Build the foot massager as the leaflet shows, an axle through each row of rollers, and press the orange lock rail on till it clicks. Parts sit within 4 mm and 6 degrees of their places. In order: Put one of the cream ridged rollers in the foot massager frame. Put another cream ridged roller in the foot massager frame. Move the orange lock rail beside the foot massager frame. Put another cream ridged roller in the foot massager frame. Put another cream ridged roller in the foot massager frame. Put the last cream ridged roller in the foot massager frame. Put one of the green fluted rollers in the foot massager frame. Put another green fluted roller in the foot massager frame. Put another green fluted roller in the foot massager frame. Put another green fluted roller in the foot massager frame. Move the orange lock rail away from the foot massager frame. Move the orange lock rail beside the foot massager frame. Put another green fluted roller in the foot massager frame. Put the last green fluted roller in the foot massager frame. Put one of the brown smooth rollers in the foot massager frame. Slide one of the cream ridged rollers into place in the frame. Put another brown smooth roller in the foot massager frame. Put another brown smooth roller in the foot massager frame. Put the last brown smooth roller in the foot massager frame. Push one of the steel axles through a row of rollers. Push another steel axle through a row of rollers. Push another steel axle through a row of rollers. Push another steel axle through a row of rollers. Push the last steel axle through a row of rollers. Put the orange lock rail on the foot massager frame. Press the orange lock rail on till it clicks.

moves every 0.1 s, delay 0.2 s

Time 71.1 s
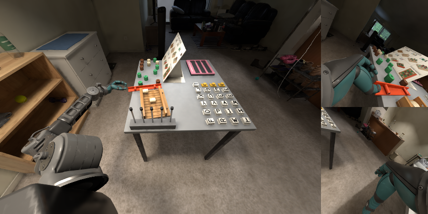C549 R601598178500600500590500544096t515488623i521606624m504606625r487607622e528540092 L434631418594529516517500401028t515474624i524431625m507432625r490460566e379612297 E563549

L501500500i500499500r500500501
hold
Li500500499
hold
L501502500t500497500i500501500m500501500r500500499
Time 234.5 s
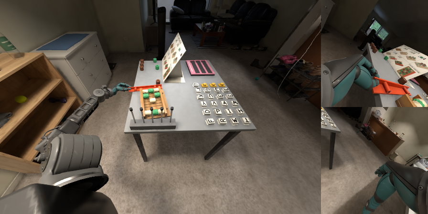C549 R601599178500600500590500544096t515488623i521606624m504606625r487607622e528540092 L441635420595528513514500401000t515462623i525448625m504448625r490460562e383617301 E563549

Lt503472487i498515493m502514492
L500496499t504469484i498517492m501516491r500499497
L500489499t504468483i497518492m501517491
L501480500i495517492
L500475501t502474488i497514494m498513493r500499499
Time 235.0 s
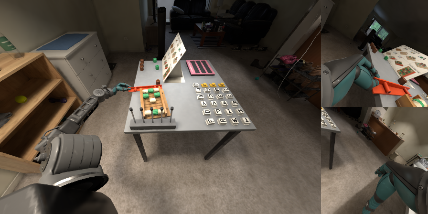C549 R601599178500600500590500544096t515488623i521606624m504606625r487607622e528540092 L441635420595528513514500401000t515462623i524448625m505448625r490460558e383617301 E563549

L500467502500499503500t502476489i498513494m498511494
L501463503499498505500i498513494r500499499
L503460503498497508500t501472486i497514493m497512493r499499499
L504460503498497511500t503469484i497517491m501514491
L505461503498497512500t504466481i497519490m502516490
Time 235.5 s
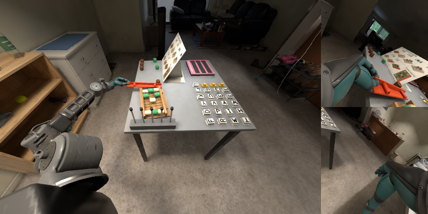C549 R601599178500600500590500544096t515488623i521606624m504606625r487607622e528540092 L441621420594532514515500401000t515462623i522447625m504449624r490458556e377606302 E563549

L505462503497496512500i495517491
L506463503497496512500t504465481i493514493e499423508
L507464503497496512500i495516492e507426509
L506465505497495511500
L504467507497493510500t505465482i491515493m499518490
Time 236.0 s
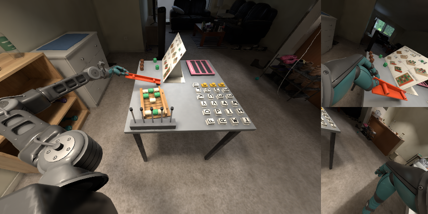C549 R601599178500600500590500544096t515488623i521606624m504606625r487607622e528540092 L443602422584551518522500402000t515462623i526449624m505448625r489457555e371570307 E563549

L502472509498491509500i493517492
L500478512498489507500
L498485515499488504500e527456508
L496491517500487502500t505468482i493519490m497519488e522471510
L495496518500487500500e514488511
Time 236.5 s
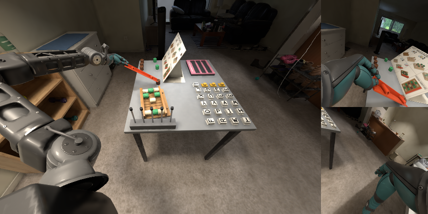C549 R602596177500600500589500546096t515488623i521606624m504606625r487607622e531538089 L441585421570566527536500407000t514459623i526449625m507448625r489457555e380536304 E563549

L494498518500486499500e509498511
L492499516500486499500e506503510
L493499515500486499500
L494501513500486498500t508467482
L495501512500486498500
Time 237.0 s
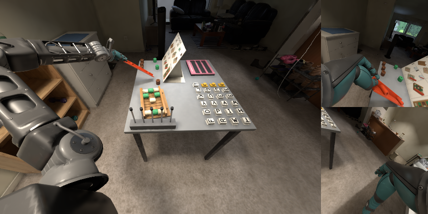C549 R601598178500600500590500544096t515488623i521606624m504606625r487607622e528540092 L442585435562567541555500416000t513460623i524449625m507448625r489457555e389531315 E563549

L495502511500487498500
L495503510500487498500
L496505509499487497500
L497505507499486497500
L498506506500487497500
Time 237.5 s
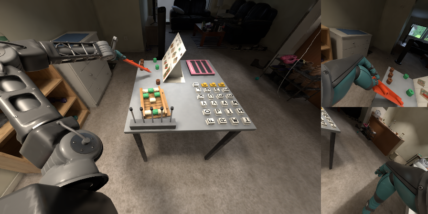C549 R601598178500600500590500544096t515488623i521606624m504606625r487607622e528540092 L439586443552565555574498433000t514460623i523449625m507448625r489457555e391535322 E563549

L498506506500487496500
L498508505499487496500
L499508505499487496500
L499508504500487497500
L499508504500487497500
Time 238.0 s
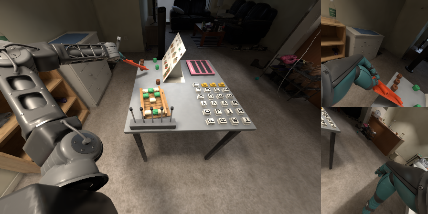C549 R600598178500600500590500544096t515488623i521606624m504606625r487607622e528540092 L437589446542564565588492452000t514460623i523449625m507448625r489457555e394539327 E563549

L498506504500488497500
L499506504499490497500
L499504503500492497500
L500503502500494498500t508467482m497520488
hold
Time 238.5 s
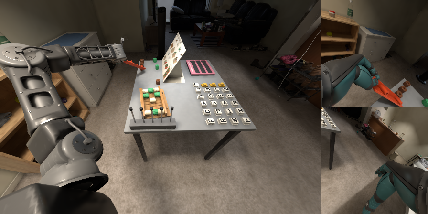C549 R601598178500600500590500544096t515488623i521606624m504606625r487607622e527540092 L436593448531562572595486471000t514460623i523449625m507448625r489457555e397543332 E563549

L500500501
hold
L500500500
hold
hold
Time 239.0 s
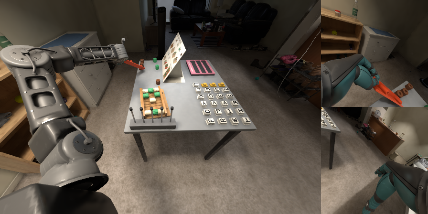C549 R601598178500600500590500544096t515488623i521606624m504606625r487607622e527540092 L436593449529562573596485475000t517460623i523449625m506450625r489457555e398544333 E563549

L501501498502502500500t499471484m498515490
L503503496503505501500t497474485i496520491m500504498
L503506494503507501500m500501500
L503508494504509500500
L502510496506510500500i495522490
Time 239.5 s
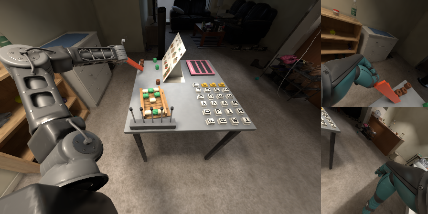C549 R601598178500600500590500544096t515488623i521606624m504606625r487607622e527540092 L437594448532560573595487470000t522450620i523447626m505464616r489457555e397543331 E563549

L500512498507510499500e489504493
L499514499508510499500t499475484e486512493
L498515499508511498500i494522489e485516493
L498516500508511499500t498480489i495519492m500499501e485520493
L497514500508511499500t497487494i496515494m501495503r500499500e482528492
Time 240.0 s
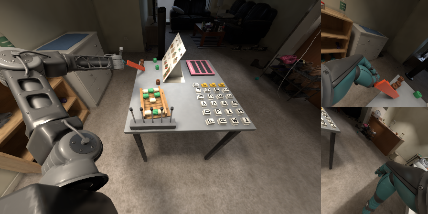C549 R601599178500600500590500544096t515488623i521606624m504606625r487607622e528540092 L438600446545552573588490453000t521450621i524447626m505464617r489457555e391546328 E563549

L498514501508510498500t496493497i496511495m501493504e480537492
L498514501508510498500e481541490
L500514501509510498500t496491496e485542491
L499515501509510499500e487543489
Re500501500 L499514501509509498500e491545490
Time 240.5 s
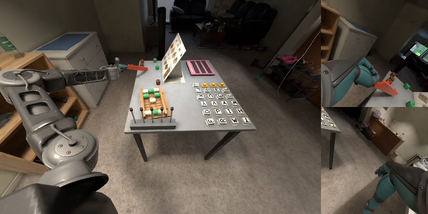C549 R601599178500600500590500544096t515488623i521606624m504606625r487607622e528540092 L437607446558541570578495438000t521452621i523447626m505462618r489456555e383560325 E563549

L498516502509508498500t496488494i497514495m500497502e494549490
L499514503509508498500t497484492i497516494m500499501e499550491
L499515504509507498500t498481490i496518492m500501500e503552490
L498514504509507498500t498478488i496520491m500502499e508555489
L498515504508506498500t499475485i492520490m500503498e513559489
